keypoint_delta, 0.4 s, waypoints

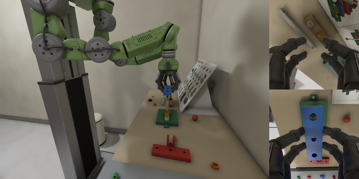R 153 182 595, 0 100 0, 96 0 -28, 30, tips 18 -23 146, 18 22 146, -18 23 146, -18 -23 146. L 205 238 785, 0 100 0, 56 0 -83, 30, tips 19 23 146, 18 -23 147, -18 -23 146, -18 23 146. Base. Camera 345, -2 28 96, 100 6 0

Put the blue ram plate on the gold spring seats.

R499533500515500495486500503t500521492i500469486m500470486r500530486 L500500500502500496497500504t500500500i500500500m500500500r500500500 B500500500
